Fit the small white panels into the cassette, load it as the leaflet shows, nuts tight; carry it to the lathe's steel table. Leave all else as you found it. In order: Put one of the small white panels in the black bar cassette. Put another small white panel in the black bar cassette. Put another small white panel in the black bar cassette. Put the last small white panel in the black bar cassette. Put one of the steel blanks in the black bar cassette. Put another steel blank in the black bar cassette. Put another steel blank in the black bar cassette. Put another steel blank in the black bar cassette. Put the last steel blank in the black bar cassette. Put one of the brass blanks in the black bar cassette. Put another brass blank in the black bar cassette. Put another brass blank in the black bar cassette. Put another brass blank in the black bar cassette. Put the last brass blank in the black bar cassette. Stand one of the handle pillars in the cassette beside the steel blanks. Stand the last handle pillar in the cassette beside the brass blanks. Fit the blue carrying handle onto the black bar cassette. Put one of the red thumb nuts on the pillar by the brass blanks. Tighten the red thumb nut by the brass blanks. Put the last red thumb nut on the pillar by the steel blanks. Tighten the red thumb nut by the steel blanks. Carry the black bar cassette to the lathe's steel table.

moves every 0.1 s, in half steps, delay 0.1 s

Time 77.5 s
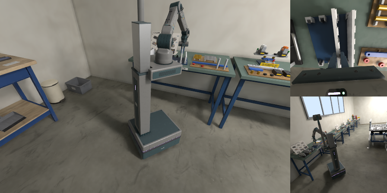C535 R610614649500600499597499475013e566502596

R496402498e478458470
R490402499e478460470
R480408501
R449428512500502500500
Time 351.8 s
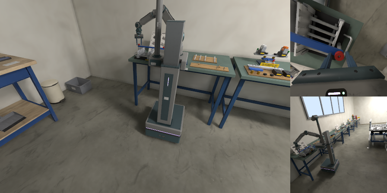C535 R478605705500600501401500489043e545511660

hold
hold
R500500500500550500460
R498498500500600500460
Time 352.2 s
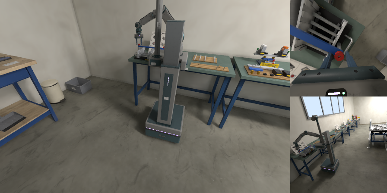C535 R478606705500600501401500486043e546511660

R500498500500622500469
R502498500500624500500
R502498500500624500500
R502498500500624500500
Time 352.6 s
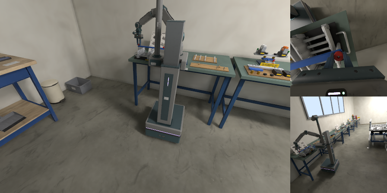C535 R478606705500600501426500568028e541508656

R504498500500622498500
R504498500500622498500
R504498500500622498500
R502498500500624498500
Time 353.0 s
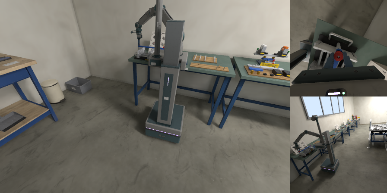C535 R479606704501600500507500600028e535505652

R502496500500624500500
R502496500500622500500
R502496500500622500500
R502496500500622500500
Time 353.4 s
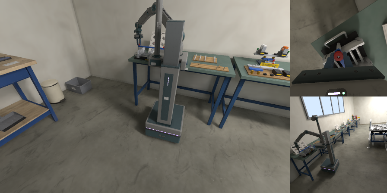C535 R478606703501600499582500557028e529503647

R502496498500622500500
R504498498500622500500
R504498498500624500500
R504498500500624500500
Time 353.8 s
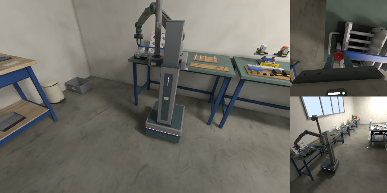C535 R477606703500600499596500472028e523503642

R504498500500622500500
R504498500500622500500
R504496500500622500500e468508474
R504496500500622500500
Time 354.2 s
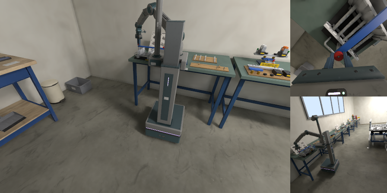C535 R476606703499600499538500407028e517504638

R504496500500624500500
R504496500500616500500
R502496500500572500500
R502496500500528500500
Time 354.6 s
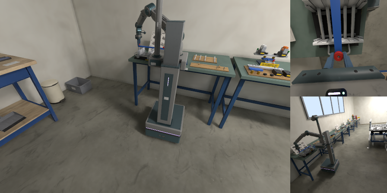C535 R476606704499600500456500410028e511506633

hold
hold
R504496500500450500515
R504496500500400500500
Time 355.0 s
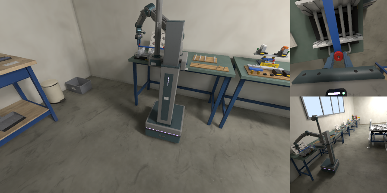C535 R476606704499600500454500411028e510507632

R502498498500378500500
R498502498500376500500
R498502500500376500500
R500500502500378500500
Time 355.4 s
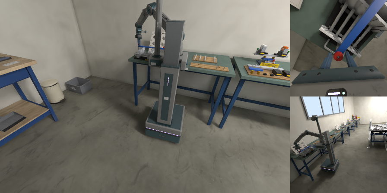C535 R476606703499600500540500408043e516505636

R500500500500378500500
R500498498500378500500
R502498500500378500500
R502498502500378500500
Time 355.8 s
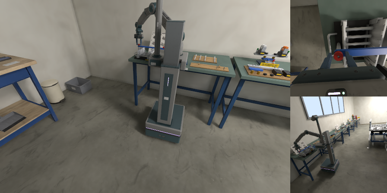C535 R477605702500600499596500473043e522503641

R500500502500378500500
R500500500500378500500
R502502500500376500500
R502502500500376500500
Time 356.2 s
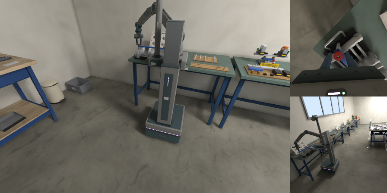C535 R478605703501600499581500559043e528503646

R500500500500378500500
R500498498500378500500
R500498498500378500500
R500500500500378500500
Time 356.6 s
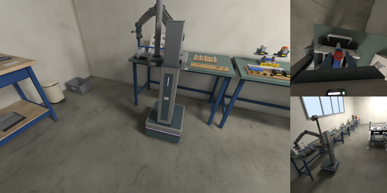C535 R479605704501600500504500600043e534505651

R500502500500378500500
R500502500500378500500
R502498500500378500500
R502498500500378500500
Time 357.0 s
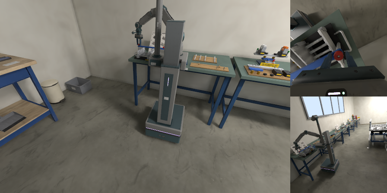C535 R479606705501600501425500566043e540508655

R502500500500378500500
R500500500500386500500
R500500500500426500500
hold
